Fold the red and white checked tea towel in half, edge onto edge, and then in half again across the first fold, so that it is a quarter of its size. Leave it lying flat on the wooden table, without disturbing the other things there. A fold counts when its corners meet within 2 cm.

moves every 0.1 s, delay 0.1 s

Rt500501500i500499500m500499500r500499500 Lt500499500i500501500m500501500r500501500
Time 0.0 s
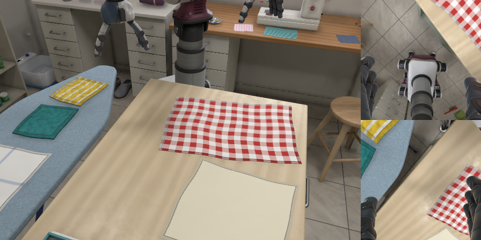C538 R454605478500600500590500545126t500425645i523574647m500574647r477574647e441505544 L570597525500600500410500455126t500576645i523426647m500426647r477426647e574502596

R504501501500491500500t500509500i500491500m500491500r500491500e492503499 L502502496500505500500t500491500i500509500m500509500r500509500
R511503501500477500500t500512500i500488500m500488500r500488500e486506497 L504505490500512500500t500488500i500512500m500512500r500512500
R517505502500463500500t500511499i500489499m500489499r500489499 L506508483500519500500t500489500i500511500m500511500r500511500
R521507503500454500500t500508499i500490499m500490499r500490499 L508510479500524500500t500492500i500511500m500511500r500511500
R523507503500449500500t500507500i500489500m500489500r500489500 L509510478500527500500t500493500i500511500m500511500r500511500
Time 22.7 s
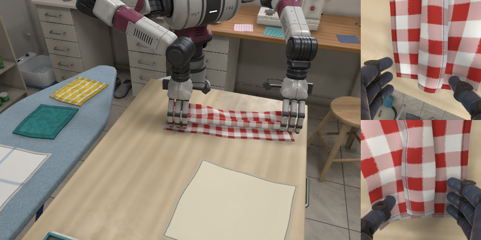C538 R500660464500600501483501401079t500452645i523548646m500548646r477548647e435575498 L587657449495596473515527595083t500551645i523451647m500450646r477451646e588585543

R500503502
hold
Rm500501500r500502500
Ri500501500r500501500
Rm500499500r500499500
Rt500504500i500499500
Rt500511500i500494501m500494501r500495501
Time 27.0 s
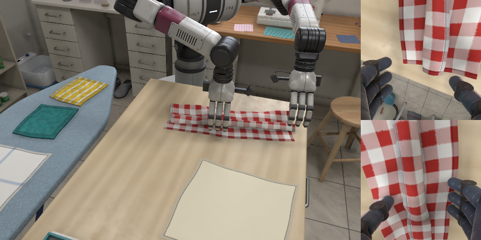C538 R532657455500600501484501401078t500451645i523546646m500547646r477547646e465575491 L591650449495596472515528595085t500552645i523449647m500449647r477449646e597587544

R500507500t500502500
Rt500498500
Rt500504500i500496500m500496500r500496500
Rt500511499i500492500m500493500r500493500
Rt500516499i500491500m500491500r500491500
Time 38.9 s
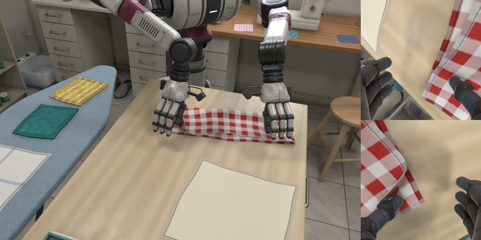C538 R493656446485595473453469417077t500464644i523559647m500559646r477559647e441566499 L572653433506584446492554584085t500552645i523449647m500449647r477449646e588600541

R495500491 L518498490494500499500
R495500492 L519498490494500499500
R496499493 L517497489493500499500
R496499494 L516496489493500500500
R497494495 L513492492494500500500
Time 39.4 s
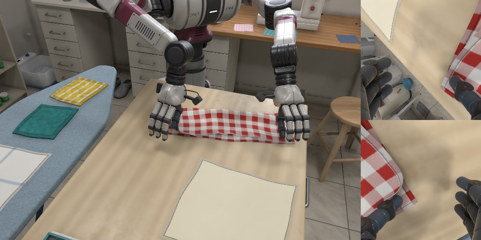C538 R491656441485595473453469417077t500464644i523559647m500559646r477559647e440567499 L582651427506578437493563577085t500552645i523449647m500449647r477449646e591601541

R498488496 L508487495496500499500e508498503
R499487498 L503487498497500499500e507497502
R499493500 L502493500
hold
hold
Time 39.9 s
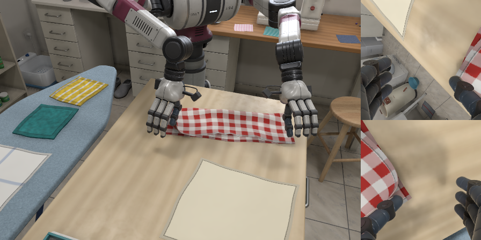C538 R490652440485595473453469417077t500464644i523559647m500559646r477559647e439566500 L585647425507574433493567574085t500552645i523449647m500449647r477449646e595600542

hold
R494494501t500485501i500496500m500495501r500496500 L500491503t500499500m500501500r500501500
R488487502i500490500m500494501r500490500 L501483506i500501500
R488476502500501500500i500495500m500495500r500496500 L503481510501500500500
R493470502500505499500i500495500m500496500r500496500 L505486514503500501500m500501500r500501500
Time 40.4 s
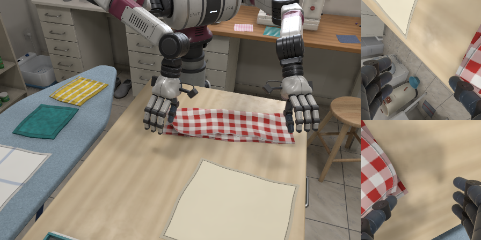C538 R487648441485595472453469417084t500453646i523553647m500555647r477553647e437566501 L585642427507574433493567574084t500551645i523450647m500450646r477450646e598597543

R498473503499520494500i500497500m500496500r500497500 L509487518505500501500i500501500
R500481505497536489500i500499500m500499500r500499500 L510485522507500501500
R502490506496545487500t500508499i500495500m500496500r500495500 L512484524507500501500
R502497506497547487500t500501500i500498500m500499500r500499500 L514486524508500501500e520490510
R503501506497547488500t500509500i500494500m500495500r500494500 L517490524508500501500
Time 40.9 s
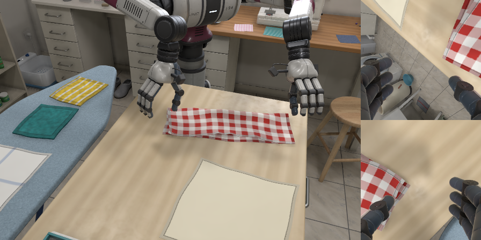C538 R486638443487596476414477455080t500452645i523549647m500550647r477549647e434561505 L590635437506580440492560580083t500551645i523450647m500450646r477450646e609589548

R502502506497548488500t500496500i500501500m500499500r500500499 L519492523509500501500
R503501506497548488500r500501500 L520493523509501501500
R503500506497548488500 L520494523509500501500
R503501506498548489500e505492503 L521496523509500501500
R502501506498548490500 L521496523509500501500
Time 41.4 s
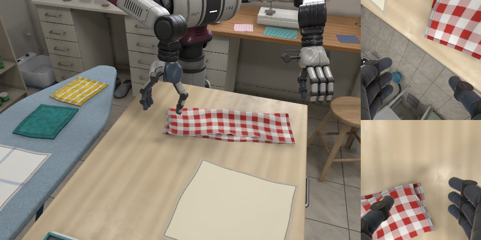C538 R488639446490598482411499546081t500450645i523549647m500549647r477549647e436558506 L601631451505589454491546588083t500551645i523450647m500450646r477450646e620584554

R502501506499548491500 L521496523509500501500
R503501506499548491500 L521496523508500501500e513498509
R502501506499548491500 L521497522508500501500e512500509
R503501506499548492500 L522498522509500501500e510499508
R502501506500549493500 L522497522509500501500e509497508
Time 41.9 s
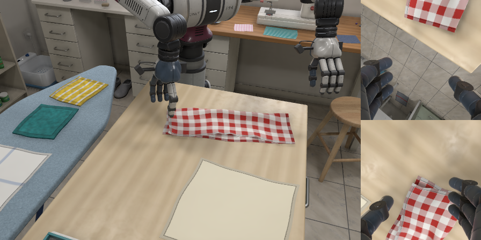C538 R489639449493599487471510595081t500449645i523549647m500549647r477550647e438555507 L611629462503594466491534594083t500551645i523450647m500450646r477450646e626583559

R502501506500549493500 L522497522509500501500e509496508
R503500506500549493500 L521497522509500501500e508497508
R502501506501548494500 L521498523509500501500e508499507
R503501505501548495500 L522498522508500501500e509499508
R503501506501549495500 L522498522508500500500e508498507
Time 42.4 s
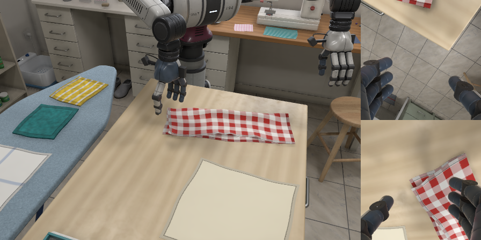C538 R490640453496600493556508582081t500449645i523549647m500549647r477550647e441551509 L623628474501598481491519598083t500551645i523450647m500450646r477450646e631582563

R502501507501549496500 L521497522509500500500e505498506
R502501506502548497500 L521497521509500501500
R502501505502544497500 L519498519508500501500
R502501504502538497500 L517499517507500500500
R501500504501530498500 L513498514505500500500
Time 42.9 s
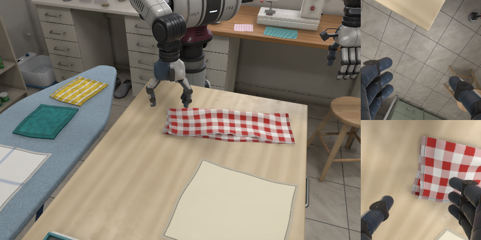C538 R492640456499600499600501506081t500449645i523549647m500549647r477550647e448545512 L634627486500600496491504599083t500551645i523450647m500450646r477450646e635581567

R501500503501523499500 L510498511504500500500
R501500502501513499500 L506500506
hold
hold
R500500500500500500500
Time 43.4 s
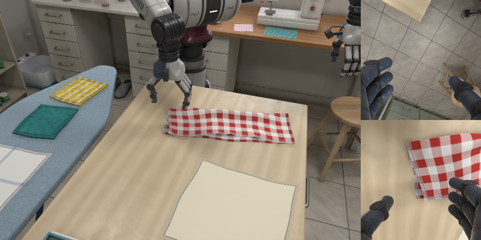C538 R492640457500600500599500484081t500449645i523549647m500549647r477550647e450544512 L637627489500600500491500600083t500551645i523450647m500450646r477450646e636580568

hold
L500500500
R501504499500499500500t500509500i500492500m500492500r500492500
R505510497500498499500t500512500i500488500m500489500r500488500
R508516494500498498500m500490500r500489500
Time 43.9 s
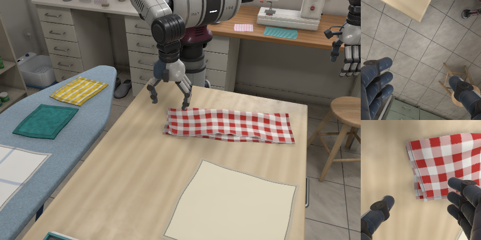C538 R493642456501600500599499485070t500455645i523543647m500543647r477543647e450545511 L637626489500600500491500600083t500551645i523450647m500450646r477450646e636580568

R510520493500498498500t500504500i500499500m500499500r500499500
R510523493499498498500i500498500m500497500r500497500
R510523493499498497500t500504499i500497499m500497499r500497499
R508523495t500514498i500491499m500491499r500491499
R505521497500499499500t500503500i500498500m500498500r500498500
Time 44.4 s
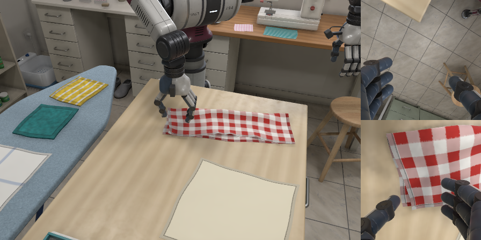C538 R498652453504600500599496488058t500461645i523537646m500537646r477537646e453550506 L637627489500600500491500600083t500551645i523450647m500450646r477450646e636580568

R502518499t500498500i500501500m500501500r500501500
R501514500i500503501
R500510500m500502500r500502500
hold
L500500500
